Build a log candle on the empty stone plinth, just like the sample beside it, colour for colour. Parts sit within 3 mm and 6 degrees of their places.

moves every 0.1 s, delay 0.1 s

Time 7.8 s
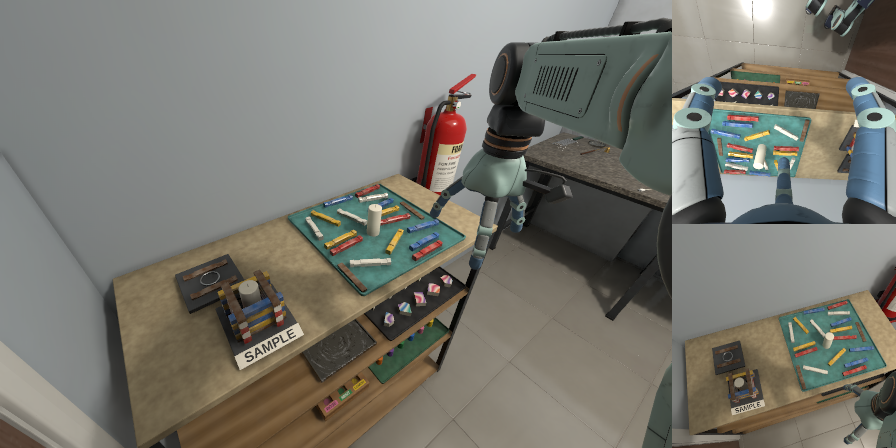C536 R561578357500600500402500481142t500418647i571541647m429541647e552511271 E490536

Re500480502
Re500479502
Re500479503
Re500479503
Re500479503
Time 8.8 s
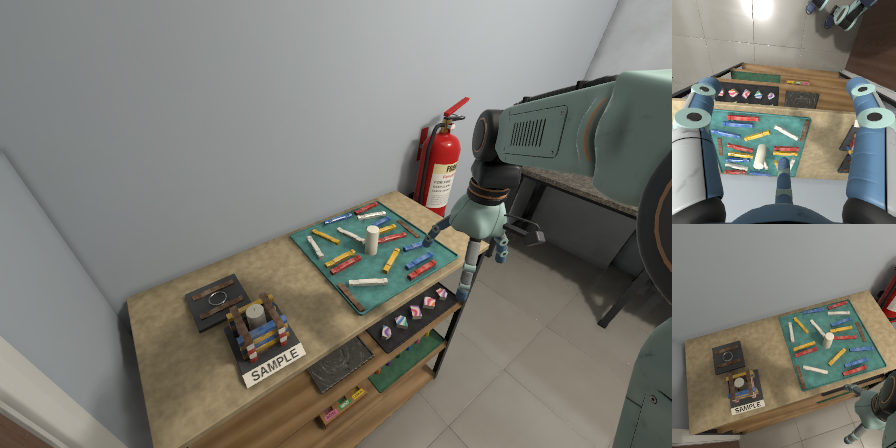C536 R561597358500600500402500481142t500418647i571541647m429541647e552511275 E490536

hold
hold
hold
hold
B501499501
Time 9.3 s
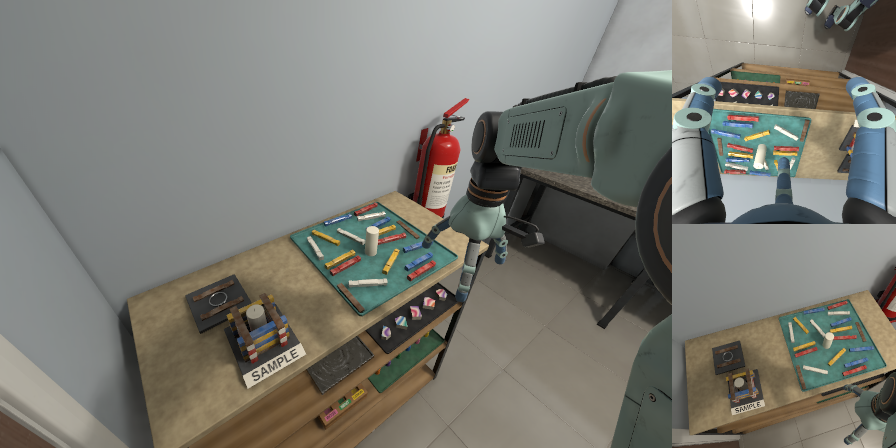C536 R561597358500600500402500481142t500418647i571541647m429541647e552512275 E490536

B507496506
B516491514
B526485522
B535480529
B543476535
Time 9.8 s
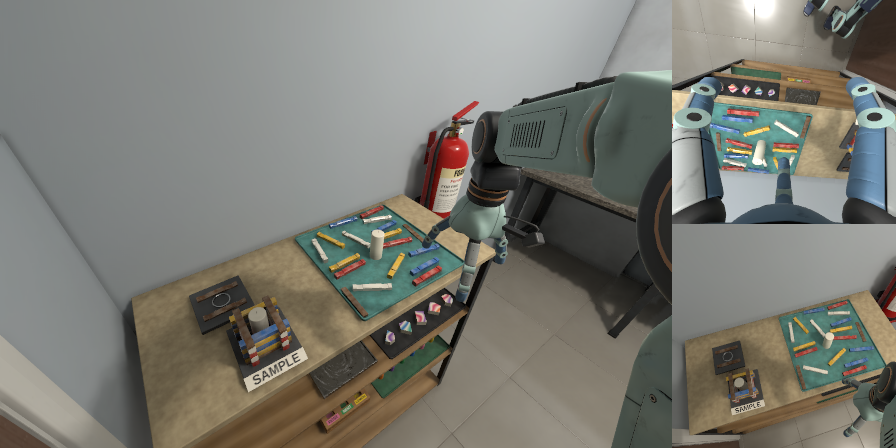C536 R561596358500600501402500481142t500418647i571541647m429541647e553512278 E490536

B549473541
B554471545
B556470547
B559469550
B558469549
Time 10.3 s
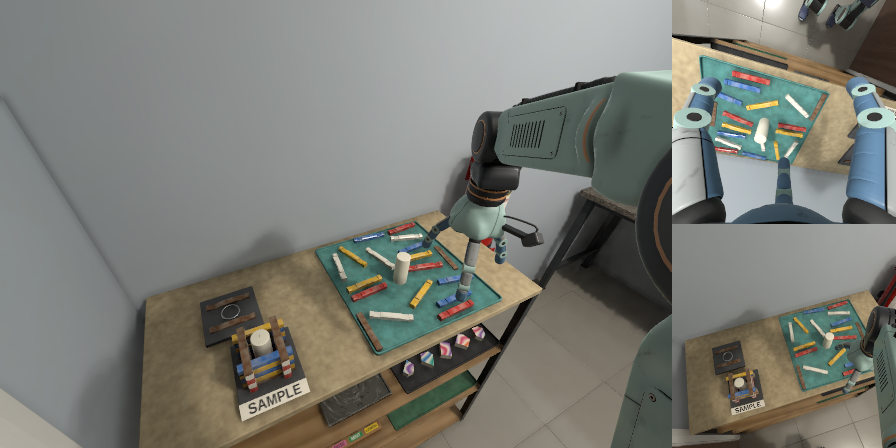C536 R561596358500600500402500481142t500418647i571541647m429541647e553512278 E490536

B557469548
B552472544
B548474541
B541477535
B534481528
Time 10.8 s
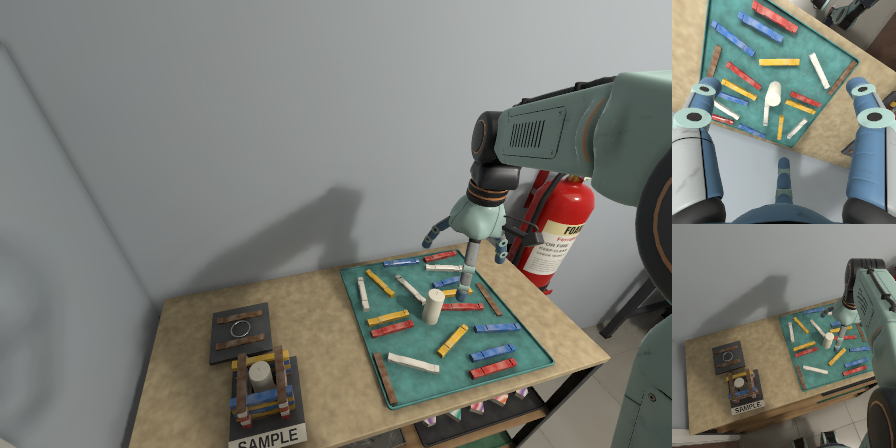C536 R561597358500600500402500481142t500418647i571541647m429541647e552512276 E490536

B526485522
B516491514
B507496506
hold
hold
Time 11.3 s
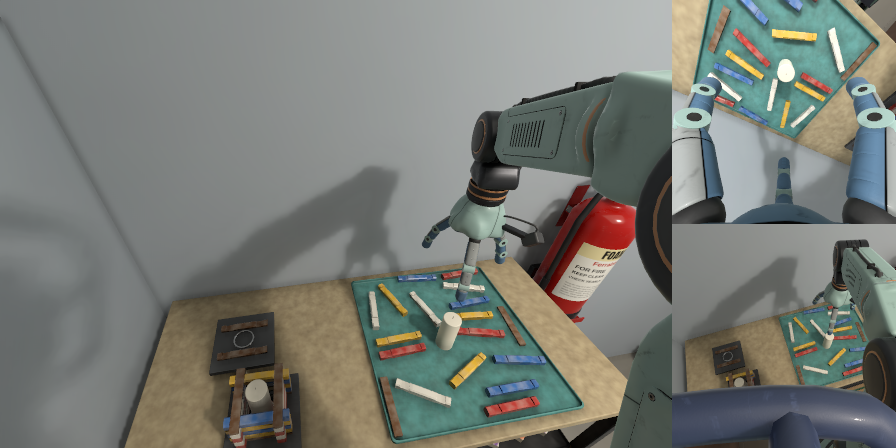C536 R561597358500600500402500481142t500418647i571541647m429541647e552512274 E490536

hold
hold
hold
hold
hold
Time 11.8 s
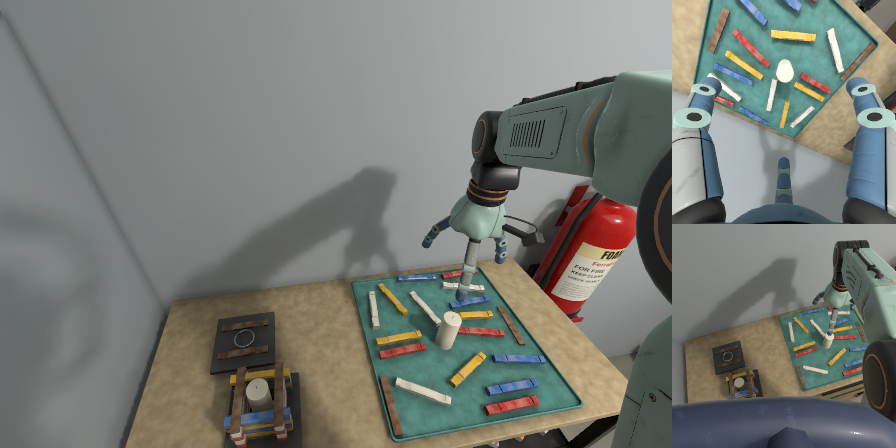C536 R561596358500600500402500481142t500418647i571541647m429541647e552512275 E490536

E495506
E480525
E463547
E455558
E464547
hold
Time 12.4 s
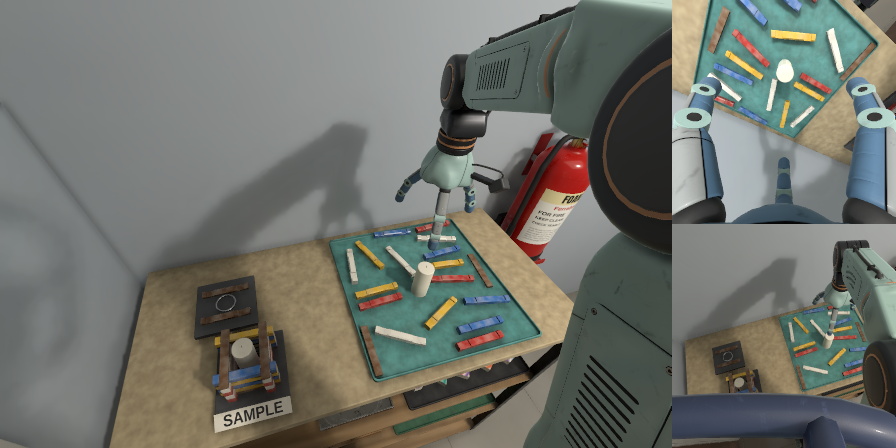C547 R542593369500600500406500467142t500418647i571541647m429541647e545508285 E481547

hold
hold
hold
hold
hold
R502505506500504500500t500502500i498499500m502499500
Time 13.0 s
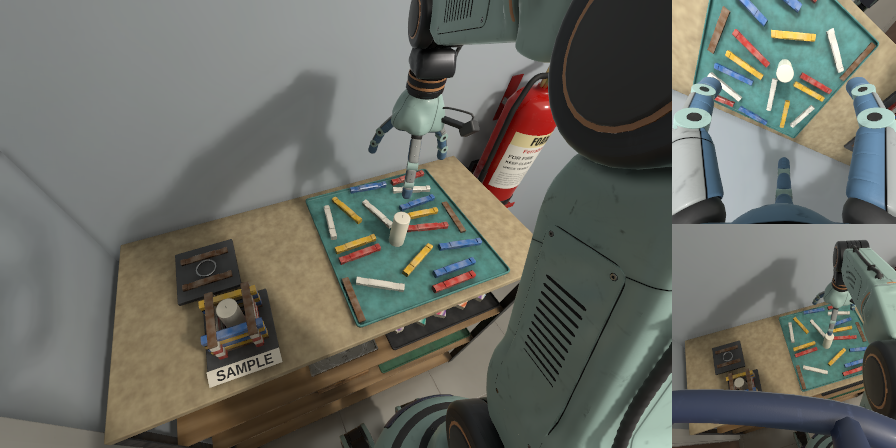C550 R535592372500600500407500462142t500418647i571541647m429541647e542507288 E478551

R505510513500509500500t500512500i490494500m510494500
R507515519500514500500i490494500m510494500
R508518523501518500500t500510499i491495499m509495499
R508519524501519500500t500507499i491495499m509495499
R507519524501518500500t500506500i490495500m510495500
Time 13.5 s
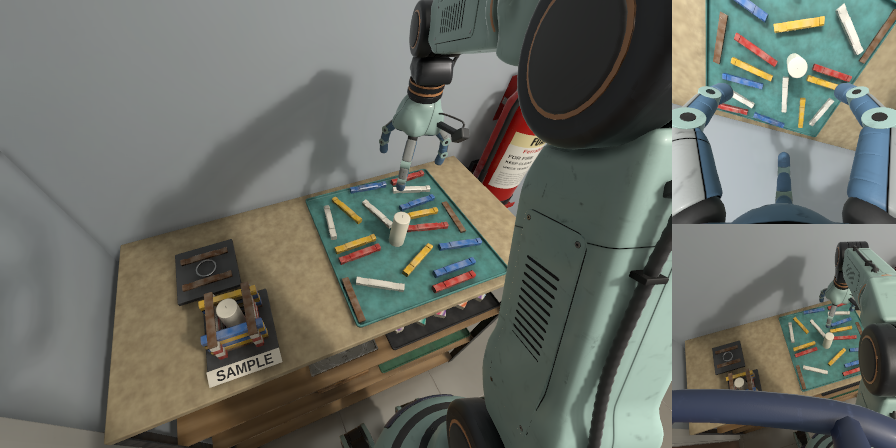C550 R539600382500600501401500489118t500432646i558533647m442533647e543512299 E478551

R508520524501518501500t500506500i489494500m511494500
R508520523501518501500t500506500i489494500m511494500
R508521524501519500500t500507500i490494500m510494500
R508521524501519500500t500508500i490494500m510494500
R508521524501518500500t500508500i490494500m510494500
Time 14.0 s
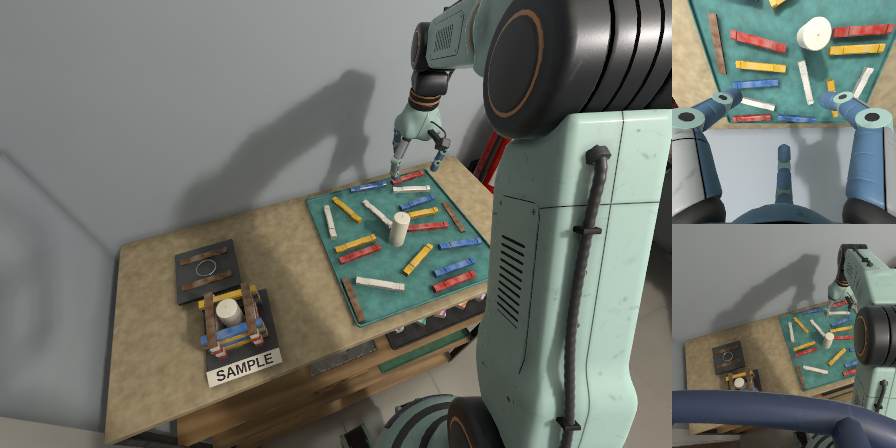C550 R543612396499600501404499527084t500444646i541524647m459524647e544520312 E478551

R508521524501518500500t500509500i490494500m510494500
R508521523501519501500t500509500i490494500m510494500
R507520523501519501500t500512500i490494500m510494500
R507520523501518500500t500512500i490494500m510494500
R507521523500518500500t500512500i494497500m506497500
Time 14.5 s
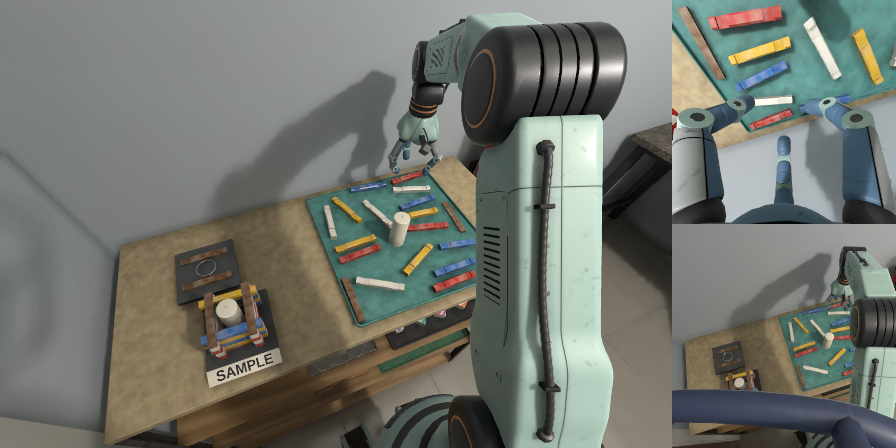C550 R547622408499600502417498556054t500459647i527516647m473516647e546532325 E478551

R508521523501518501500t500512500i496497500m504497500
R508521523501518501500t500512500i496498500m504498500
R508521523501519501500t500503499i494496498m506496498
R508521523501519500500t500513495i480488491m520488491
R508522523501518500500t500504499i495497498m505497498
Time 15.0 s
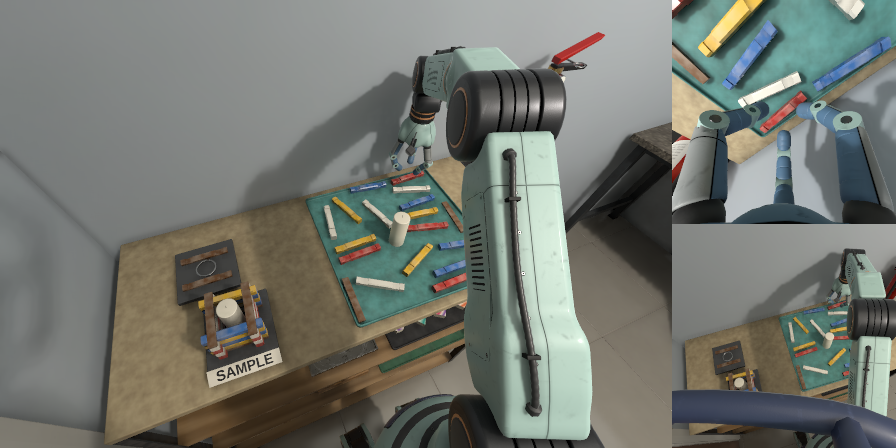C550 R551634421499600503442497582028t500473645i517510644m483510644e548547336 E478551

R507523521501517501500t500513496i488493494m512493494
R505521515501513501500t500497503i510506505m490506505
R503515508501507500500
R502508503
hold
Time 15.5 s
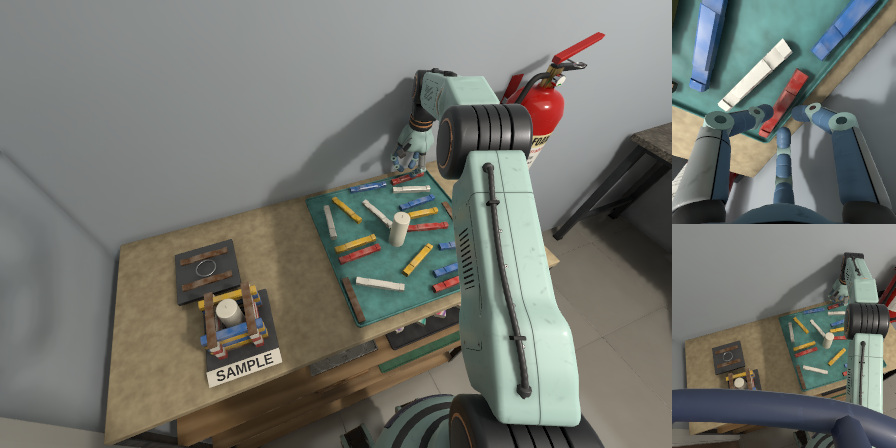C550 R554643428499600503459497591030t500476646i520511646m480511646e550559342 E478551

R500500500500500500500
Ri501501500m499501500
hold
hold
R500502500
R500505501
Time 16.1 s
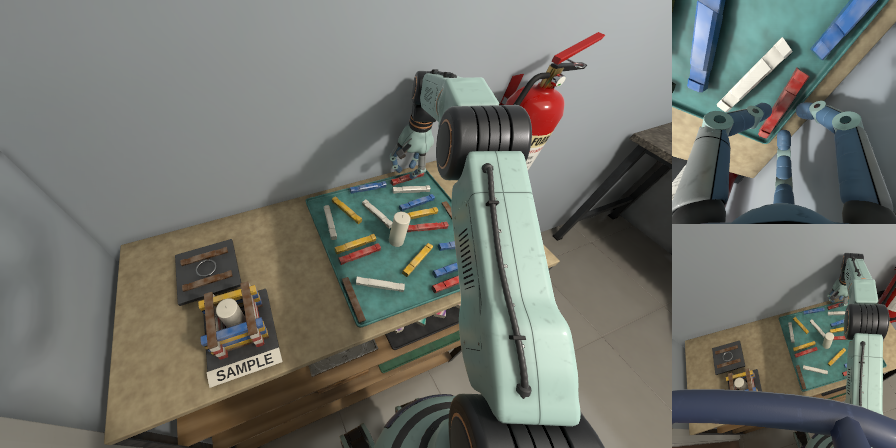C550 R554644428499600503459497591034t500475647i522512647m478512647e550559342 E478551

R500507501
R500507500
R500506500
R500505499
R500503498
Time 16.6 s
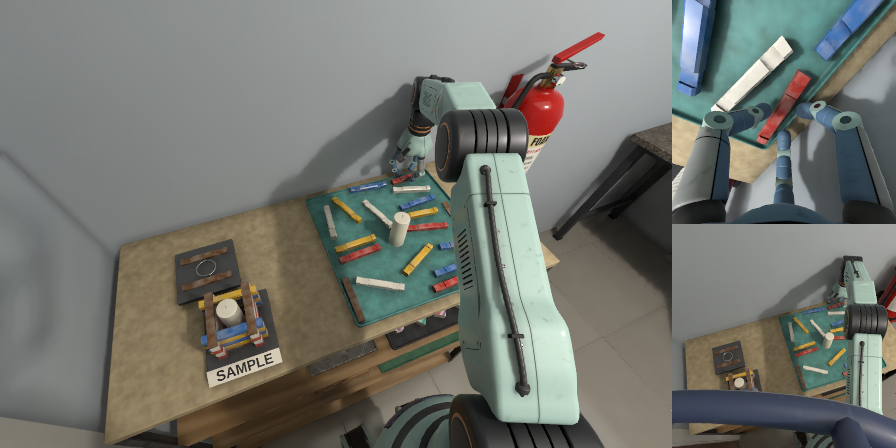C550 R554647428499600503459497591034t500475647i522512647m478512647e550561342 E478551

R501501497
R502501497499500499500
R502502496497500499500
R501503496497500499500
R502504497
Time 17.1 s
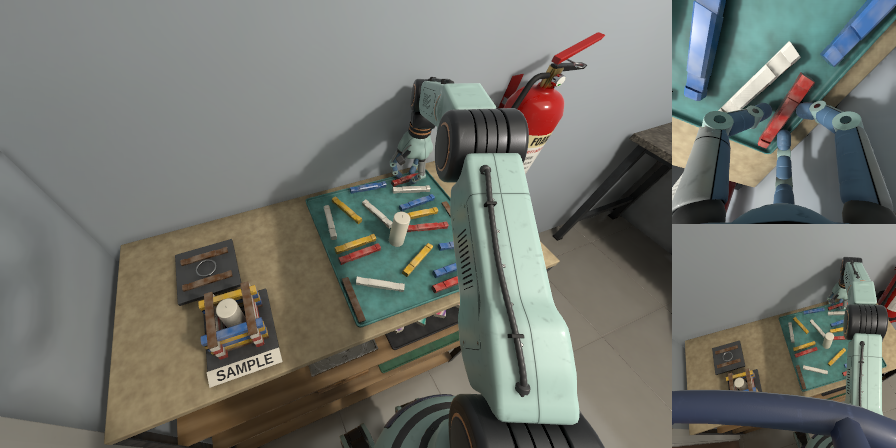C550 R554648426500600500459500591034t500475647i522513647m478513647e550561342 E478551

hold
R501501499
hold
hold
Rt500505500i496497500m504497500
hold
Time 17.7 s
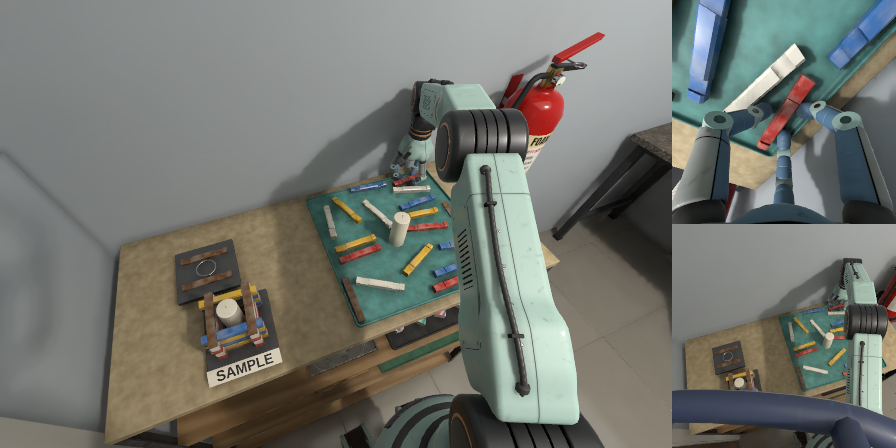C550 R555649425500600500459500591030t500478647i520511647m480511647e550561342 E478551

Rt500505500i496497500m504497500
Rt500505500i495498500m505497500
Rt500501500i495497500m505497500
Ri495497500m500500499
Ri495496499m499500499
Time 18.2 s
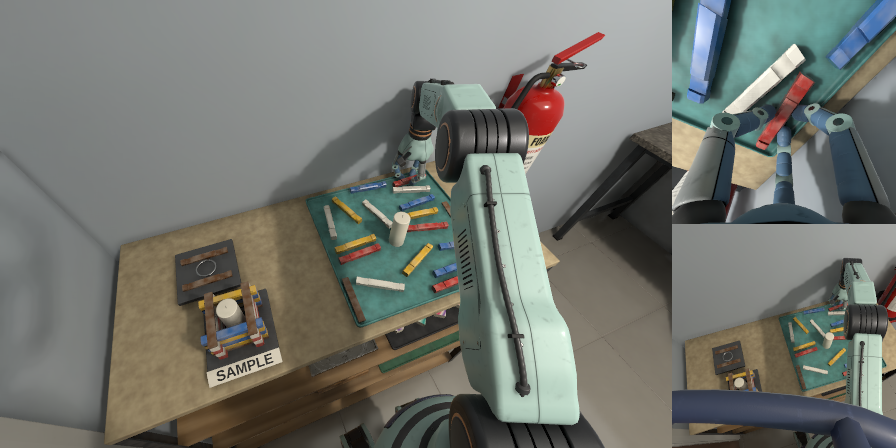C550 R555649425500600500459500591022t500480647i515509647m484509647e550561343 E478551

R499497500i494496499
R499493499t500504498i497498498m503498499
R495486497500501500500t500508497i495496496m507495497
R490481494500503500500i495496496m508495497
R477482487500508500500i495495497m505496498
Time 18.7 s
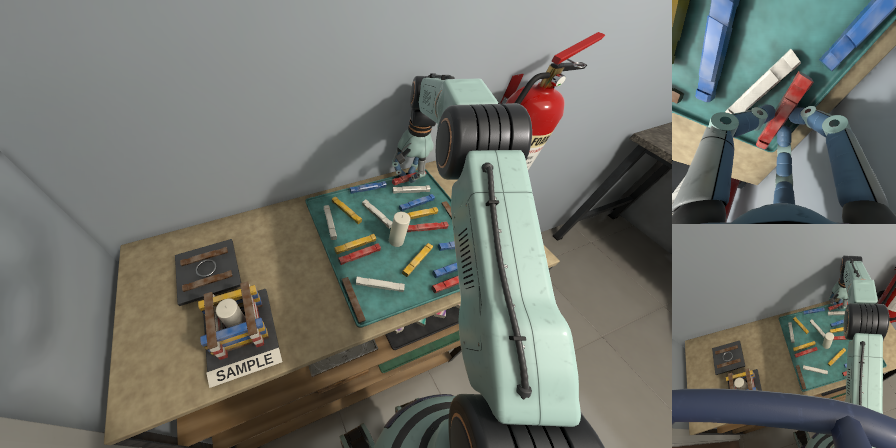C550 R551642423500600500463500593016t500481647i510508645m488509645e549556341 E478551

R465486480500512500500i495495497m504496498
R457489475500514500500
R455493473500515500500i497495498
R455497473500515500500
R455500473500515500500
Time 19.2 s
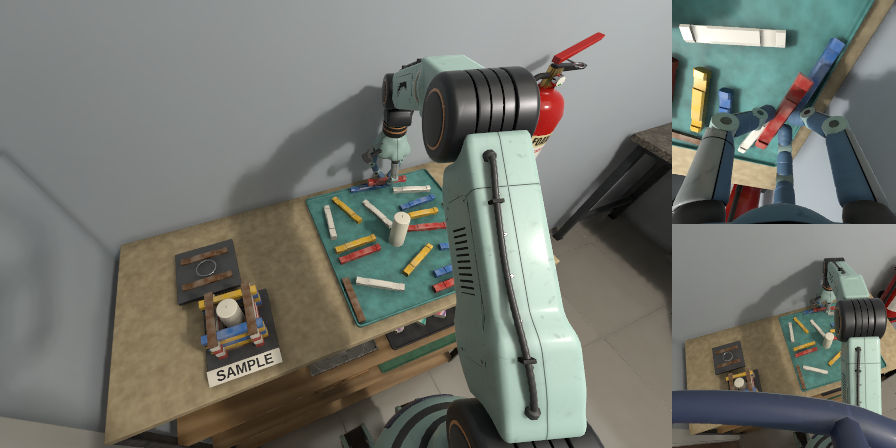C550 R530639411501600501486499599015t500480647i510508645m488508645e538541331 E478551

R455502472499515500500
R454501472499515500500
R454500474500515500500
R454499476500515501500
R454499475500515501500
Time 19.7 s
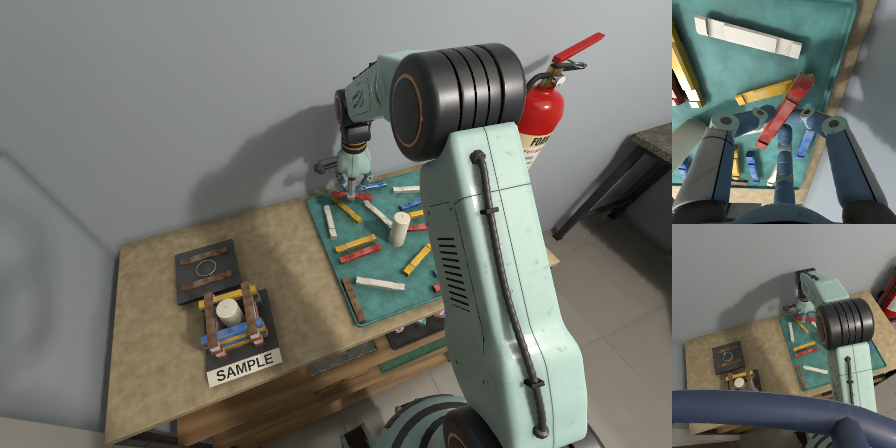C550 R505639396501600501515499599015t500480647i510508645m488508645e527534323 E478551

R456500474500515500500
R455500473500515500500
R453499473500515500500
R452500473500515500500
R454500474500515501500
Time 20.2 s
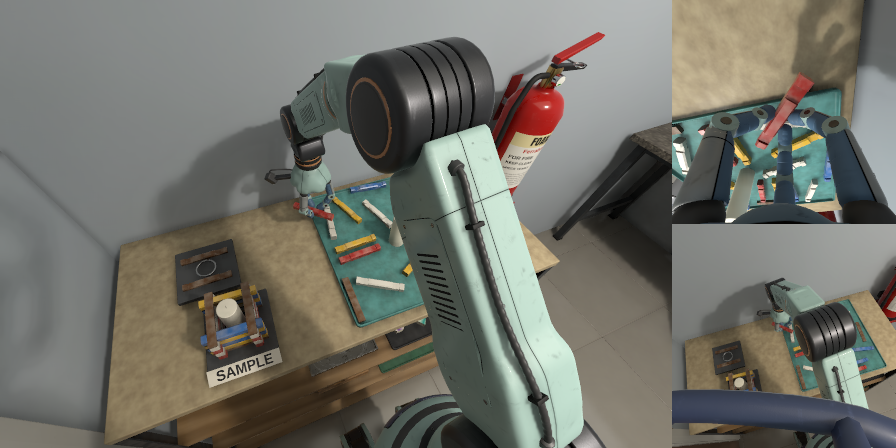C550 R480639381502600501542498591015t500480647i510508645m488508645e516531316 E478551

R453499473500516501500
R453498473500515500500
R452499473500515500500
R453501473500515501500
R455500474500515501500
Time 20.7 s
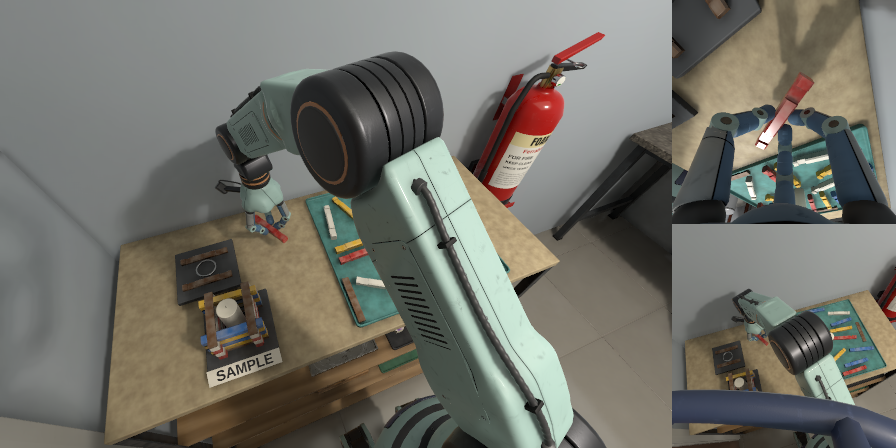C550 R452638365502600501569498573015t500480647i510508645m489508645e504533310 E478551

R456500474500515500500
R455501473500515500500
R454501473500515501500
R455502473500515501500
R456503474500515500500
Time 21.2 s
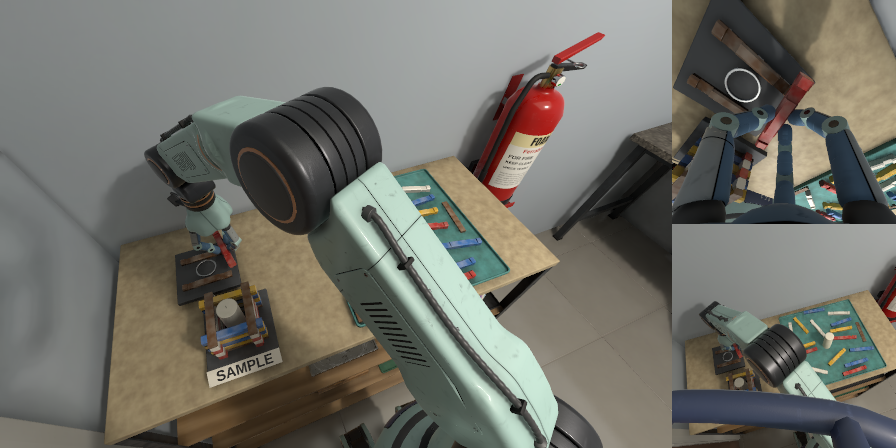C550 R429639351503600501585498552015t500480647i509508645m489508645e491539304 E478551

R462506477500513500500
R469508482501511501500
R480510488501507501500
R490510494500503500500
R497506499
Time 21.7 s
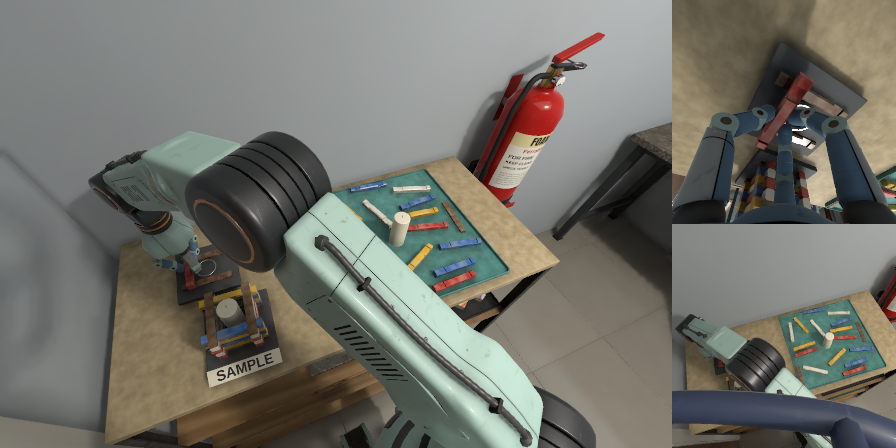C550 R415643343503600501593497537015t500480647i509508645m489508645e482547301 E478551

R499502500500501501500
hold
hold
R501501500499499500500
R501502499498499500500
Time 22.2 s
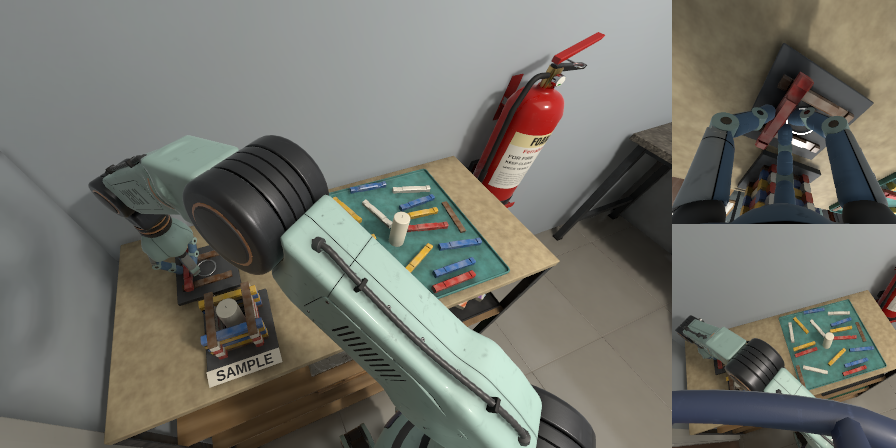C550 R415644342502600500593498537015t500480647i509508645m489508645e482547301 E478551

R500503499
R500504500499500501500
R500504500
R500503500
R500502500
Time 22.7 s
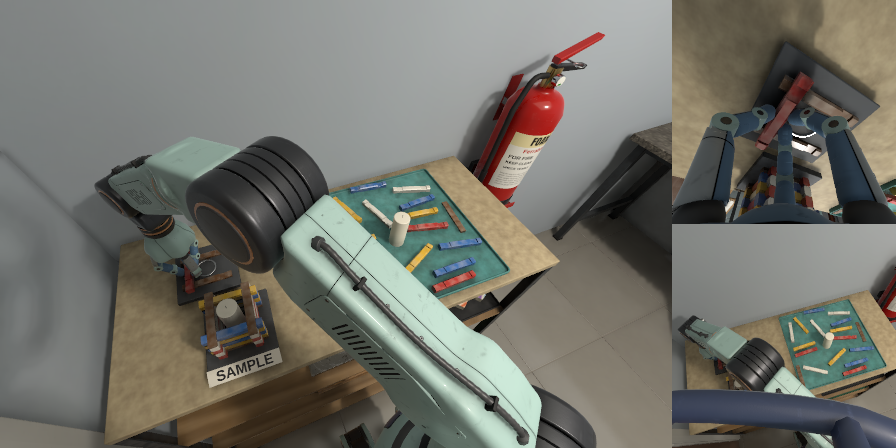C550 R415646342502600498593499537015t500480647i509508645m489508645e482548302 E478551

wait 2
Rt500504499i498497499m501498500
Rt500501500i499500500m501500500
Rt500498500i502501500m498501500
Rt500496500i504502500m496502500
Rt500495500i505502500m495502500
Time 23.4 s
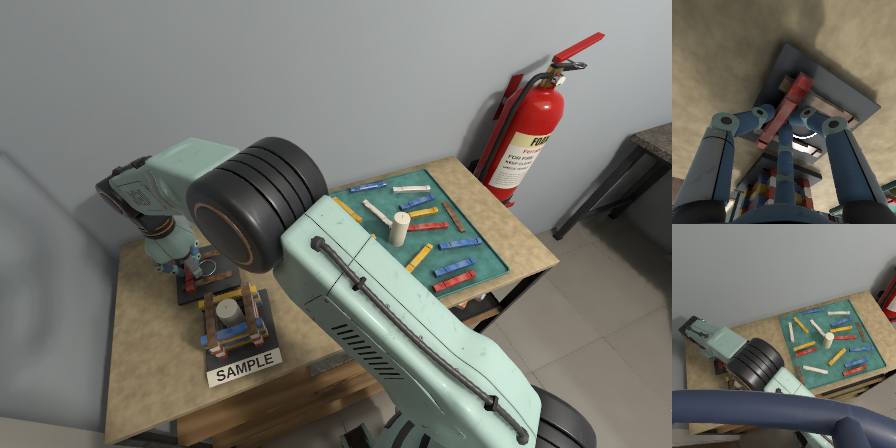C550 R415646342502600498593499537018t500479647i510509645m488509645e482548302 E478551

Rt500497500
Rt500500499
Ri504501500m498500500
R500499500i505501501m497500501
R501497500
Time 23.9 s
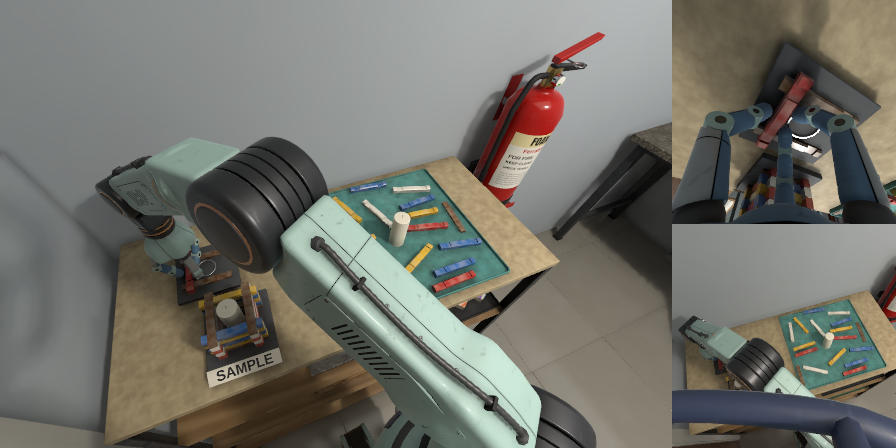C550 R415646342502600498593499537027t500476647i517511646m483511645e482548302 E478551

R501492500i503500501m497501501
R501485500500501499500
R502475500500504499500
R505463501500509500500i501500500
R514456504500513500500
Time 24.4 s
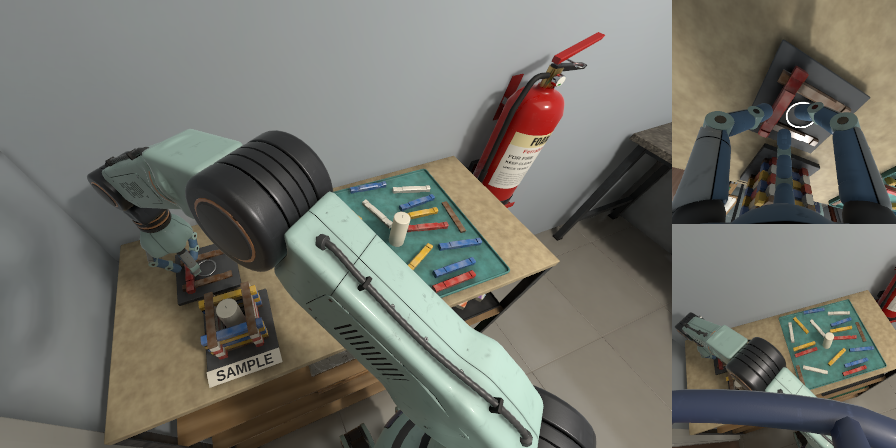C550 R417634342502600499595499530030t500476646i519511647m480512646e485542300 E478551

R527457507500515500500
R537463509500516500500
R544472510500516500500
R549482511500516499500
R552490512500516499500
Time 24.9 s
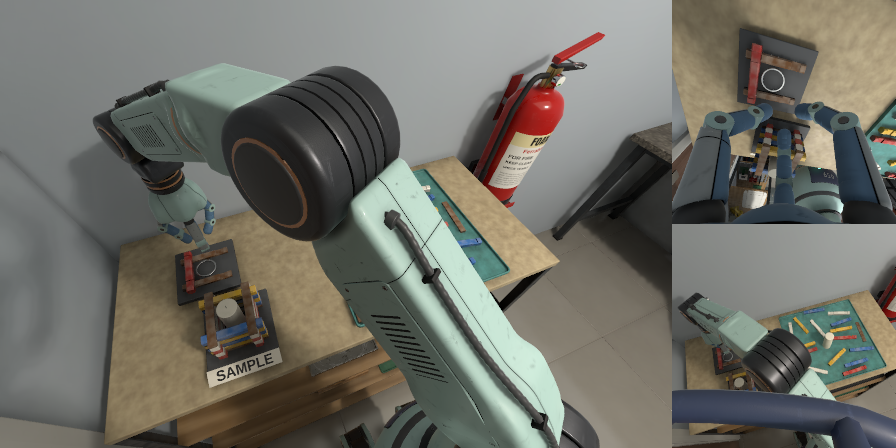C550 R434617347501600499600499504031t500476646i520511647m480512646e501526298 E478551

R553496512500516499500
R553499512500516499500
R553500512500516499500
R554499511501516499500
R554499511501516499500
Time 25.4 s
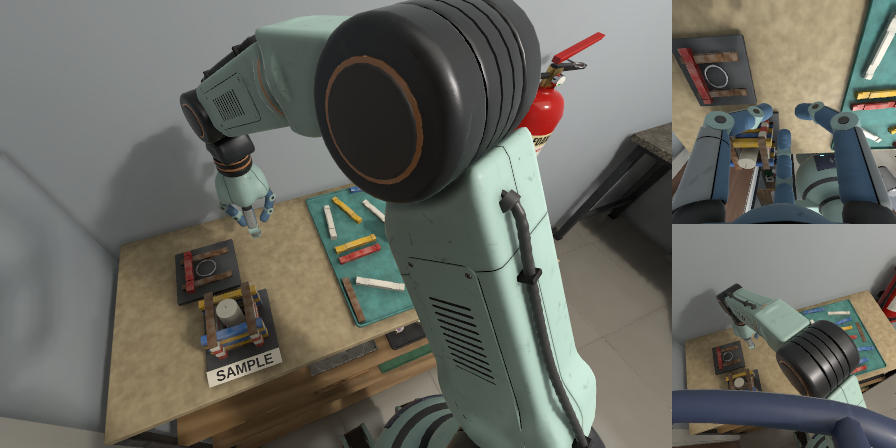C550 R463616353501600499596499474031t500476646i520511647m480512646e518516296 E478551

R552500511500516499500
R552501512500516499500
R552501513500516500500
R552501513500516500500
R553501513501516499500
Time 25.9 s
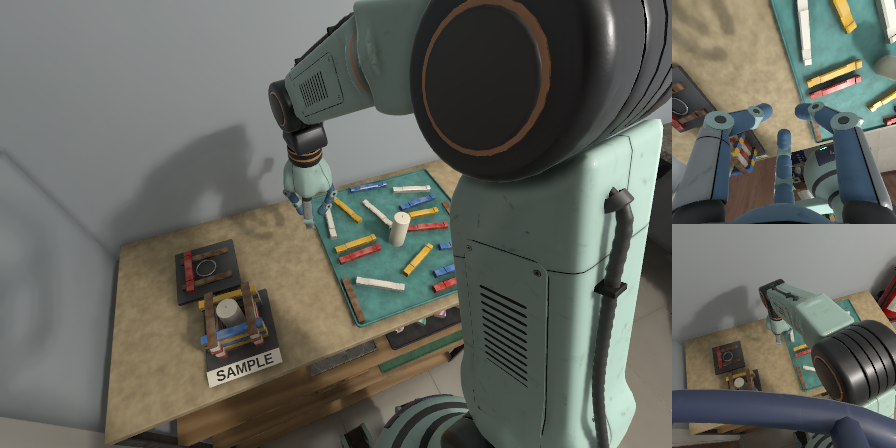C550 R492616360500600499584500446031t500476646i520511647m480512646e530511294 E478551

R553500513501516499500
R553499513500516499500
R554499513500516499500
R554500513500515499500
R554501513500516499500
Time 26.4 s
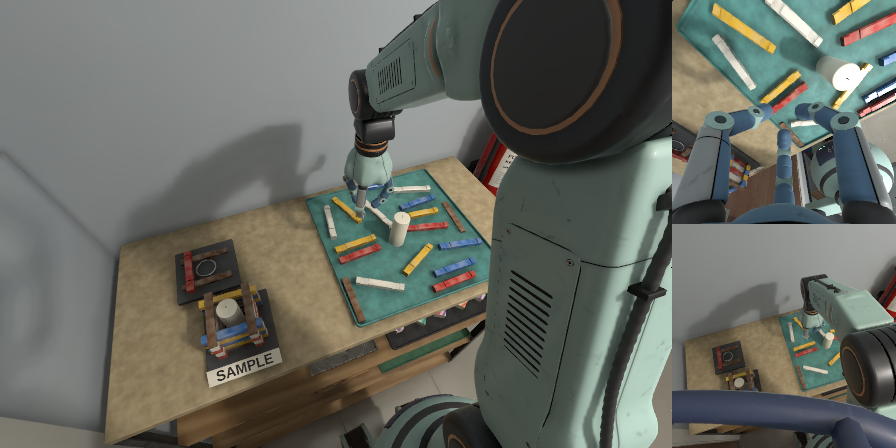C550 R522616367500600499563500423031t500476646i520511647m480512646e539510294 E478551

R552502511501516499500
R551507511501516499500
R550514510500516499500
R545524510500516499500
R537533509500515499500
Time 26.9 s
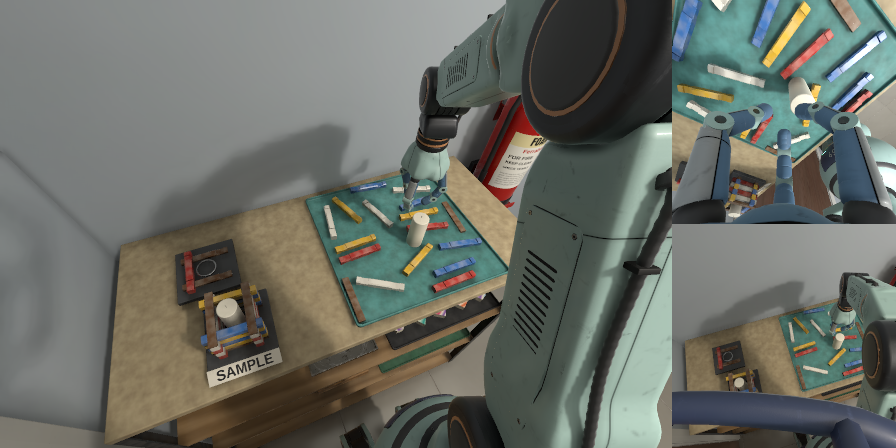C550 R550620374499600499537500407031t500476646i520511647m480512646e547513301 E478551

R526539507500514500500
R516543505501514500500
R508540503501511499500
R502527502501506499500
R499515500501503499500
